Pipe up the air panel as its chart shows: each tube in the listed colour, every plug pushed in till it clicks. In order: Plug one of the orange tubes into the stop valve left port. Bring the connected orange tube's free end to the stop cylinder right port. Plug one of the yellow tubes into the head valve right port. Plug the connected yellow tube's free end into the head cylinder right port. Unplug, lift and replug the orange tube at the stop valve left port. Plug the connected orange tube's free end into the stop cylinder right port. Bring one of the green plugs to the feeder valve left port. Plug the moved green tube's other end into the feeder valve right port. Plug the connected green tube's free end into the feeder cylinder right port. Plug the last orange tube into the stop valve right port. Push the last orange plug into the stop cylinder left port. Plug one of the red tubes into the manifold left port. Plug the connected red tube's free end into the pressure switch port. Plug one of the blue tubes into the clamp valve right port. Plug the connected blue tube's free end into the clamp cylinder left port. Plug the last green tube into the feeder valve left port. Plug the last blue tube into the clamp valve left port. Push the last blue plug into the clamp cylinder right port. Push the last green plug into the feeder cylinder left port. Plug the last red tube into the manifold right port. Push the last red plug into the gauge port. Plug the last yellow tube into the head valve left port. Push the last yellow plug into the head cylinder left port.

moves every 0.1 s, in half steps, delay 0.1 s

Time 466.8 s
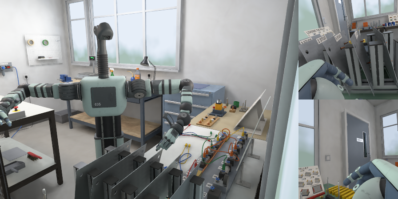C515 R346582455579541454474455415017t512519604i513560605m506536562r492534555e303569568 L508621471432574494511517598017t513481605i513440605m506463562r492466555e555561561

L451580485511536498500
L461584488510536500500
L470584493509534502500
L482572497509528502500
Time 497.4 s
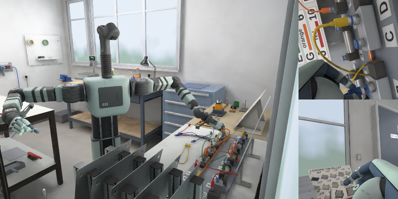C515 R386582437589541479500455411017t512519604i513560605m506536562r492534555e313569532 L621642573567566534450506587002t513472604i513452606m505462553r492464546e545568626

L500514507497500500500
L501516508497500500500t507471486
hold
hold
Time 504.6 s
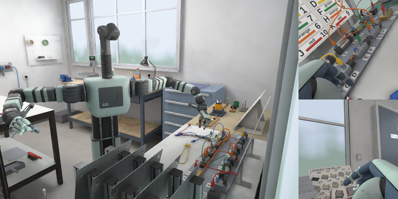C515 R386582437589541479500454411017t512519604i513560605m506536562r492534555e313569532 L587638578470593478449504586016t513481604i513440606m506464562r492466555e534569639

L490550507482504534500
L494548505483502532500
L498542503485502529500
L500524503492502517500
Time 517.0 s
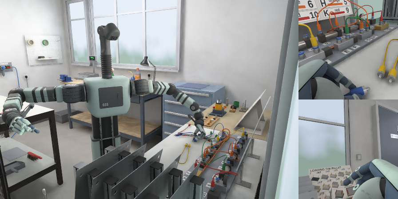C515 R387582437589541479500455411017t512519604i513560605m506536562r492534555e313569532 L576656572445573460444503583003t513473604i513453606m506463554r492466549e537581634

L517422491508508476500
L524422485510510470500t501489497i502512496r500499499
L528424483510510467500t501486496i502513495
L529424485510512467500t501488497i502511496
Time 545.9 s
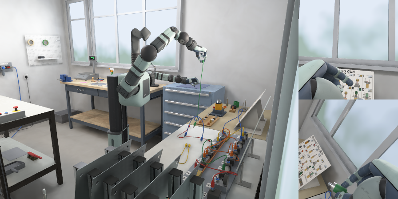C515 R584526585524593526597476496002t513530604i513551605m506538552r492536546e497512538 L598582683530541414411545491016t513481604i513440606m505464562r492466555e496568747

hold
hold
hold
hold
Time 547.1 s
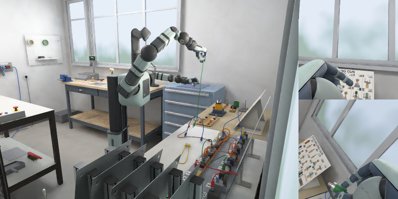C515 R584526585524593526597476496002t513530604i513551605m506538552r492536546e497512538 L598582683530541414411545491016t513481604i513440606m505464562r492466555e496568747

hold
hold
hold
hold
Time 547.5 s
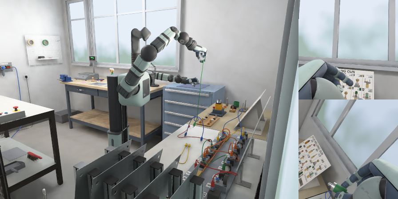C515 R584526585524593526597476496002t513530604i513551605m506538552r492536546e497512538 L598582683530541414411545491016t513481604i513440606m505464562r492466555e496568747

hold
R491486498
R484472498e485484516
R476454499e479476524
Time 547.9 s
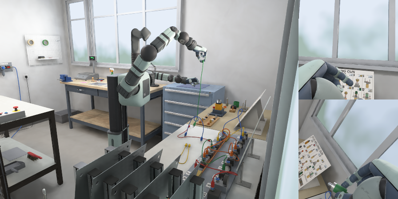C515 R583525585524593526597476496002t513530604i513551605m506538552r492536546e497512539 L598582683530541414411545491016t513481604i513440606m505464562r492466555e496568747

R470438500
R464426500
R462418501e466462557
R463422499e465464562
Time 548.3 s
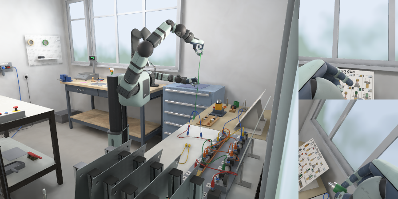C515 R578513585525593526597476496002t513530604i513551605m506538552r492536546e492506545 L598582683530541414411545491016t513481604i513440606m505464562r492466555e496568747

R468432499e474472561
R476450499t501515495i502485494r500500501e484482551
R481464498t502518493i503482492
R490482497t503521491i504479490
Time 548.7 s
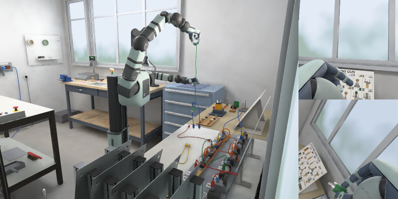C515 R572498585525593526597476496002t513530604i513550605m506538552r492536546e485499558 L598582683530541414411545491016t513481604i513440606m505464562r492466555e496568747

Rt503524489i505477489
Rt503526487i505476487
Rt503527487i505475487
hold
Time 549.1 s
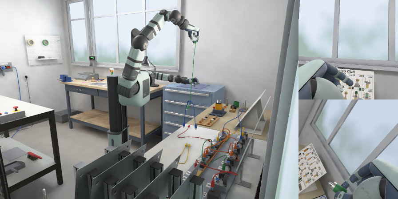C515 R571496585524593526597476496001t514530604i513550605m506538552r492536547e485499560 L598582683530541414411545491016t513481604i513440606m505464562r492466555e496568747

hold
R497500498
hold
R497500498500498500500
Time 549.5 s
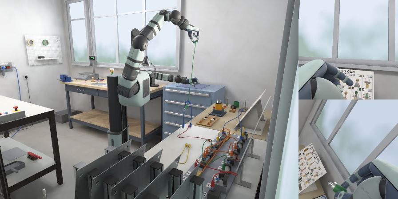C515 R571496585525593526597476496001t514530604i513550605m506538552r492536547e485499560 L598582683530541414411545491016t513481604i513440606m505464562r492466555e496568747

R497500498
hold
hold
hold
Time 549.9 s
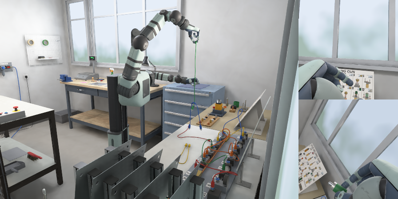C515 R571497585524593526597476496001t514530604i513550605m506538552r492536547e485499560 L598582683530541414411545491016t513481604i513440606m505464562r492466555e496568747

hold
hold
hold
hold
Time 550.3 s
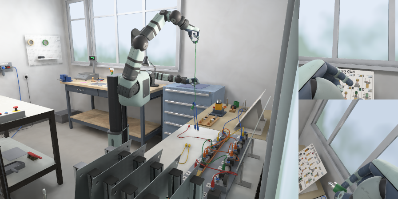C515 R571497585524593526597476496001t514530604i513550605m506538552r492536547e485499560 L598582683530541414411545491016t513481604i513440606m505464562r492466555e496568747

hold
hold
hold
hold
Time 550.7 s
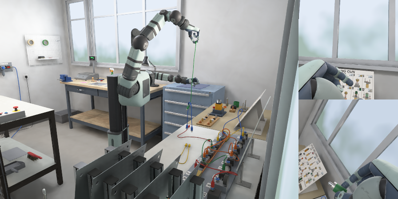C515 R571497585524593526597476496001t514530604i513550605m506538552r492536547e485499560 L598582683530541414411545491016t513481604i513440606m505464562r492466555e496568747

hold
hold
hold
hold
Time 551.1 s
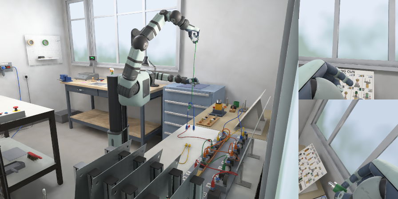C515 R571497585524593526597476496001t514530604i513550605m506538552r492536547e485499560 L598582683530541414411545491016t513481604i513440606m505464562r492466555e496568747

hold
hold
hold
hold
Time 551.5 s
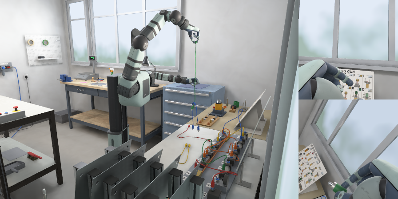C515 R571497585524593526597476496001t514530604i513550605m506538552r492536547e485499560 L598582683530541414411545491016t513481604i513440606m505464562r492466555e496568747

hold
hold
hold
hold
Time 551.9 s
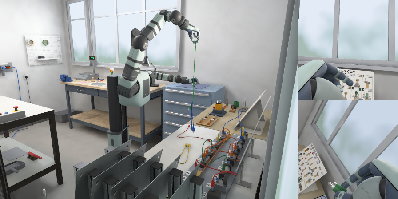C515 R571497585524593526597476496001t514530604i513550605m506538552r492536547e485499560 L598582683530541414411545491016t513481604i513440606m505464562r492466555e496568747

hold
hold
hold
hold
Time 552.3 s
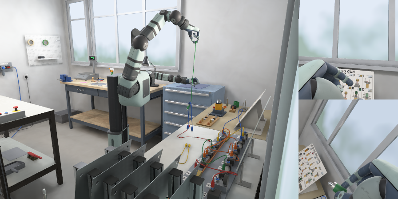C515 R571497585524593526597476496001t514530604i513550605m506538552r492536547e485499560 L598582683530541414411545491016t513481604i513440606m505464562r492466555e496568747

Rt502527487
hold
hold
hold
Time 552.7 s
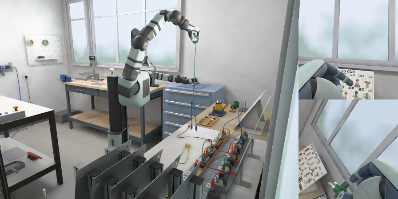C515 R571497585524593526597476496001t514530604i513550605m506538552r492536547e485499560 L598582683530541414411545491016t513481604i513440606m505464562r492466555e496568747

hold
hold
hold
hold
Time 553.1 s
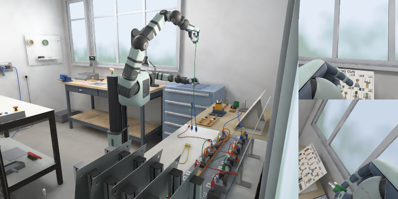C515 R571497585524593526597476496001t513530604i513550605m506538552r492536547e485499560 L598582683530541414411545491016t513481604i513440606m505464562r492466555e496568747

hold
hold
hold
hold
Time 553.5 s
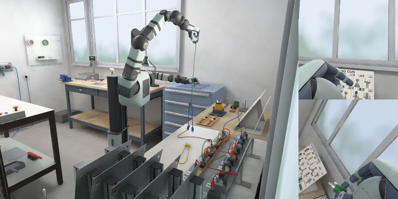C515 R571497585524593526597476496001t513530604i513550605m506538552r492536547e485499560 L598582683530541414411545491016t513481604i513440606m505464562r492466555e496568747

hold
hold
hold
hold
